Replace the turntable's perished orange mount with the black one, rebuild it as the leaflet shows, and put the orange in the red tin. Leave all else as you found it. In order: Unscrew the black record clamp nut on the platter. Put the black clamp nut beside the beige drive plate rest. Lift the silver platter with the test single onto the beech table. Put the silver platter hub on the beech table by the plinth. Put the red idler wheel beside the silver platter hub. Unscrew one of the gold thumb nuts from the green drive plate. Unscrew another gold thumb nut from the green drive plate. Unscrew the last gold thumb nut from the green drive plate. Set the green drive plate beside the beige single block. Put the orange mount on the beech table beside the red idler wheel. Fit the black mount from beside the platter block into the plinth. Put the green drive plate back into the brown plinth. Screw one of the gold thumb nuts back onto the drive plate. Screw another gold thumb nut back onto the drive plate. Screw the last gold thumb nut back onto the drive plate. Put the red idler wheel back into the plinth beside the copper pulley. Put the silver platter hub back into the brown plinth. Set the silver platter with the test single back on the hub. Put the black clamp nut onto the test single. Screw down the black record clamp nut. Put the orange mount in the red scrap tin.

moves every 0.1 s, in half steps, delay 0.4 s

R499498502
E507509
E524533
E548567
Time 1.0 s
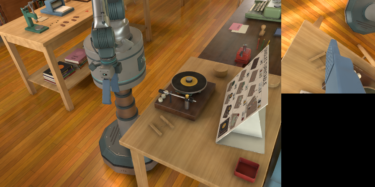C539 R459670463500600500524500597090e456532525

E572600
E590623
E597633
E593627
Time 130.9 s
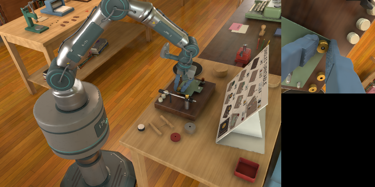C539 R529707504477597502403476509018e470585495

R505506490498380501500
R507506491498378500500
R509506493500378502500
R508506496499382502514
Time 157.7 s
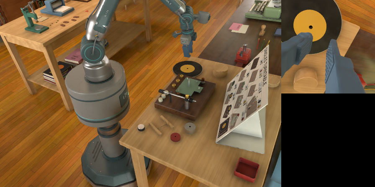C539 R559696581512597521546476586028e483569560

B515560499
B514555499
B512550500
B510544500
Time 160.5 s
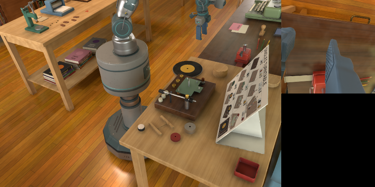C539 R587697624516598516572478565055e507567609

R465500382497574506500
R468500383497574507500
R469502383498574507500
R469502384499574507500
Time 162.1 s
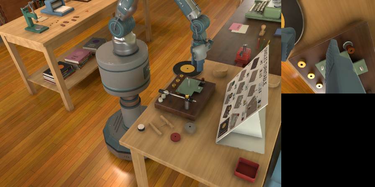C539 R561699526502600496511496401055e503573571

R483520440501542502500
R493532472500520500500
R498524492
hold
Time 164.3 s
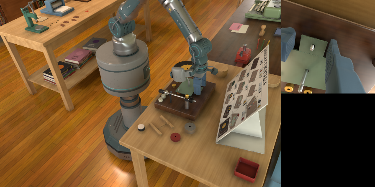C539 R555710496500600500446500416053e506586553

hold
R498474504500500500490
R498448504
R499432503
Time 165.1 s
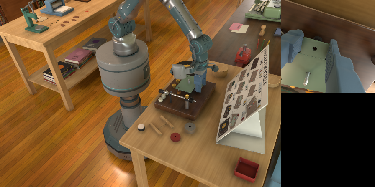C539 R555704497500600500446500416043e505583555

R549494585500422500500
R558504597500412500500
R558508597500410500500
R556510595502410500500
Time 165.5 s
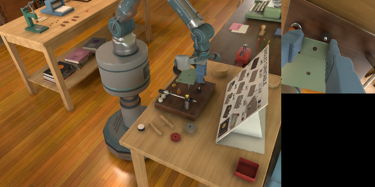C539 R560694505500600500469500405043e503578562

R553512595502410500500
R554514595501410498500
R556516595501410498500
R556518596503412500500
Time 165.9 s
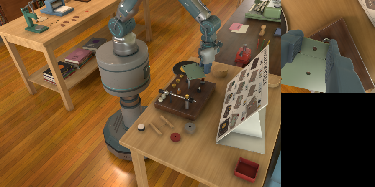C539 R571696522499600499527499404043e508577569

R556520594503412500500
R555518593502412499500
R552514588501416497500
R542514572502432498500
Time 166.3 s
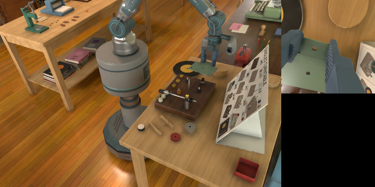C539 R583700542499600499581500442043e514577577

R529516554502450498500
R517520532502470500500
R507526515500486500500
R501530502
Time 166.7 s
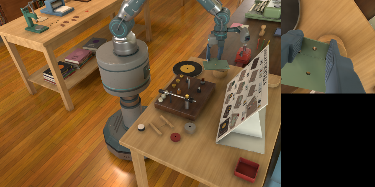C539 R595704563500600499600501507043e524582587

R498530499501498498500
R498516500
R498504500498500500514
R500498500498500500510
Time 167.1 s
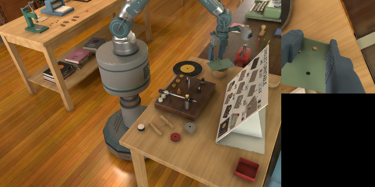C539 R598709567499600500598501522043e527584588

R502498500500500500500
hold
R500498502
hold
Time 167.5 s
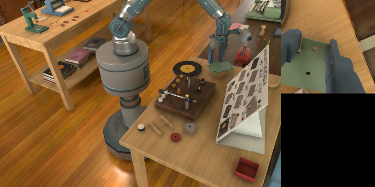C539 R598713567500600500598500522054e529586588

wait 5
R498498500
hold
hold
hold
R498480500
R493462494
R475448477500492498500
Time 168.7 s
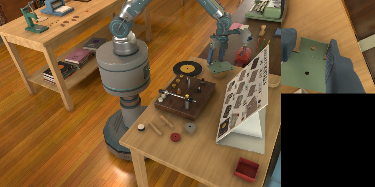C539 R599713567500600500597500522053e529586588

R452446458501484496479
R433458438501478494500
R421472429503474495500
R416480425503472496500
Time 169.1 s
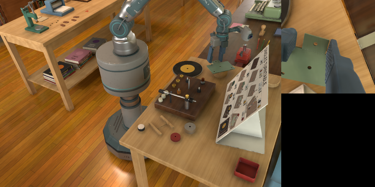C539 R598708566500600500597500523053e527584588

R416478425503472496500
R416478425503472496500
R415478424503472496500
R415480425502472496500
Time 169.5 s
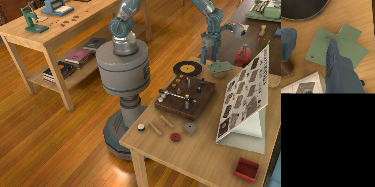C539 R583700553504600502592495539053e515576583

R415480425502472496500
R414484424502472496500
R415486423504472497500
R416490424504472498500
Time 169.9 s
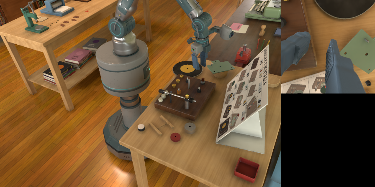C539 R565696536508600506581491558032e503571577

R418498426504472498500
R428520438502474498500
R443542451502480498500
R470554475
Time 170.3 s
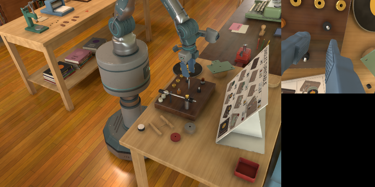C539 R545693517510599511565485575032e492570567

R491552492
R500532502498500502500
hold
R497498504
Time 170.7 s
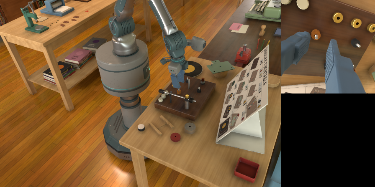C539 R533701506510598515553482583032e489574557

hold
hold
hold
hold
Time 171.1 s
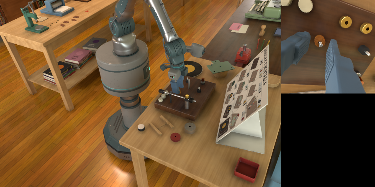C539 R533705506510598515553483583032e491576555

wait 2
R502508502
R502518502
R501522504
R499520504500500500496
R497514503
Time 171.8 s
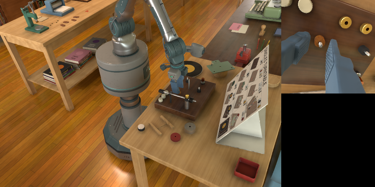C539 R534706506510599514553483583032e491576555

R498508502500498500492
R498500500
R496498499500500500490
R496498499
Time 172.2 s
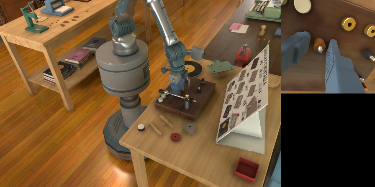C539 R534711507509598515553483583030e493578553

R498498501
R498498502
R498498502498500500492
hold
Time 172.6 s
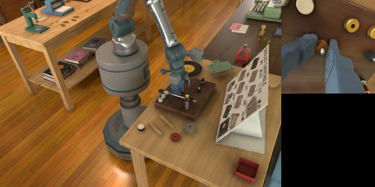C539 R533712506509598515553482583019e493579552

hold
R498468502
R498438498500502500500
R501422478500512500500
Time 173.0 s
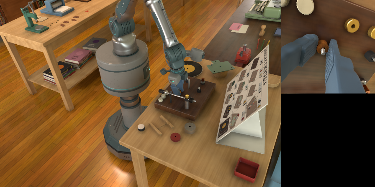C539 R533712506509599514553483583019e493579552

R507426450500524500500
R511438421502534500504
R515450405500542500500
R515462395500548500500
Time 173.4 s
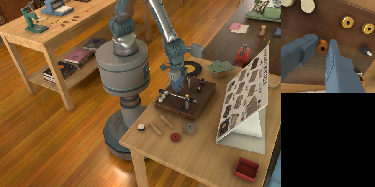C539 R533703505510599514554483582018e491576555

R515470392498550500500
R514482390498550498500
R513494390498550498500
R513512392498548499500
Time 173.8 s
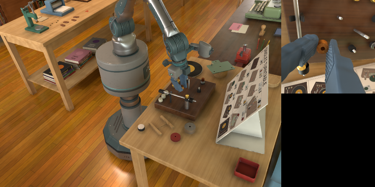C539 R536691487513598512575482564018e489577552

R514532396496546500500
R512554405496544500500
R511570415497540499500
R512580422497536499500
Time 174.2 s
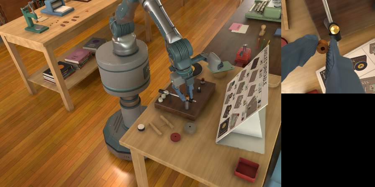C539 R539689464516598507593482532018e491587541

R512582427497532500500
R509574438496528498500
R506566452496524499500
R501554472496514499500
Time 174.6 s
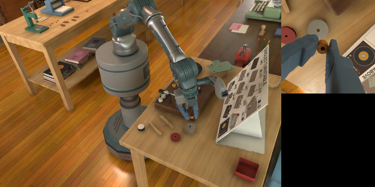C539 R542703441517599502599483499018e495611524

R500544490
R500524500
R500510503500500500514
R500498503500500500505
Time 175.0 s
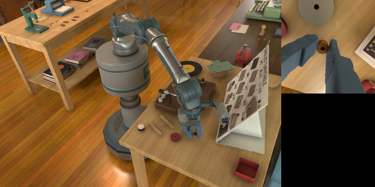C539 R544718431517599498597483483018e497630517

R500496503
hold
hold
hold
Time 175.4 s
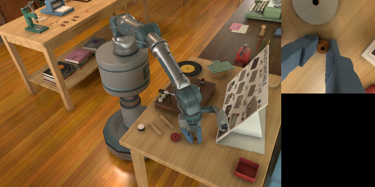C539 R544722430517598497597483483024e497632517

hold
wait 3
R498494503
hold
hold
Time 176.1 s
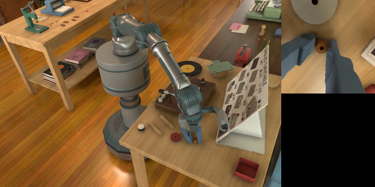C539 R544721430517598497597483483024e497632517

hold
R499494504500500500504
R500488503
R500478503
R501466506
R502436514500498500500
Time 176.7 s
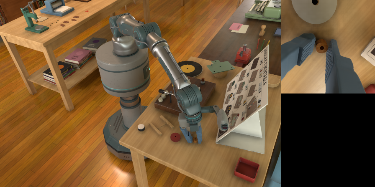C539 R544721430517599497597483483025e497632517

R507414527500494500504
R521418558498488499500
R536440586500482500500
R542450600500478500500
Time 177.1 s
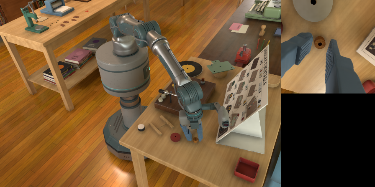C539 R545716431517599497597483483028e497631517

R542452598502478501500
R541450599502478501500
R541452602501478501500
R541452604500478500500
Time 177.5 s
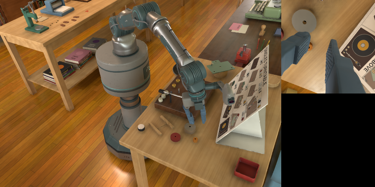C539 R550701444518598498598482493032e498612525

R542452602502478499500
R543454602503478500500
R543458601503478500500
R543466604503476501500
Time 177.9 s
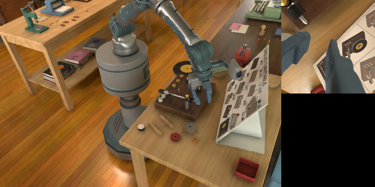C539 R561690468517599501598483511032e501592542

R544474605502476499500
R547488607502476499500
R547500608500476500500
R545512609501476502500
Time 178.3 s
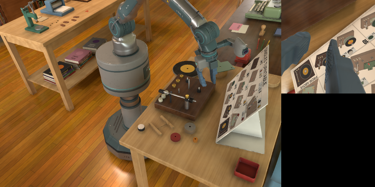C539 R570682489516599504595483527032e503582554

R546518607502476499500
R543524606502476499500
R541524605502478499500
R542522605502478500500
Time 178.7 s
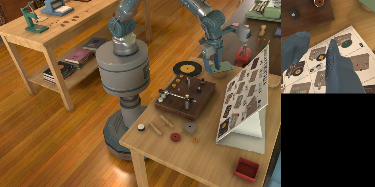C539 R579682509515599506589483542032e505578563

R546522604502478498500
R554528600502478500500
R565532588500478500500
R581536560500482500500
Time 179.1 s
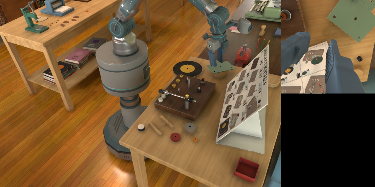C539 R590688534514599510580483558032e511577573

R592538531502486498500
R598540497502492498500
R600538471
R600536457
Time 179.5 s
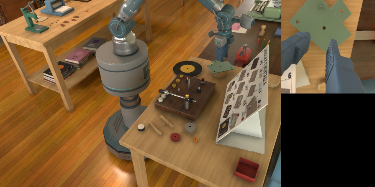C539 R604695552511599511570484570032e522583579

R599534456
R585530459
R572528464
R556528470
